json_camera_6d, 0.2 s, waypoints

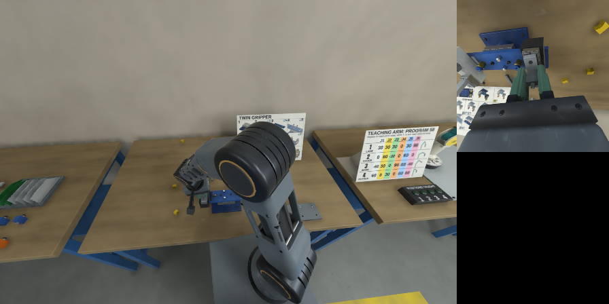R -115 181 669, 13 60 79, -98 19 2, 19. Base. Head -10 46. Camera 763, 0 -69 -72
{"arm": {"position": [-0.115, 0.181, 0.669], "rotation": [0.135, 0.781, -0.609, -0.982, 0.186, 0.021], "gripper": 0.019}, "base": [0.000, 0.000, 0.000], "head": [-0.175, 0.803]}

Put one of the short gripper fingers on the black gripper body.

{"arm": {"position": [-0.116, 0.183, 0.668], "rotation": [0.133, 0.774, -0.618, -0.984, 0.177, 0.010], "gripper": 0.000}, "base": [0.000, 0.000, 0.000], "head": [-0.172, 0.804]}
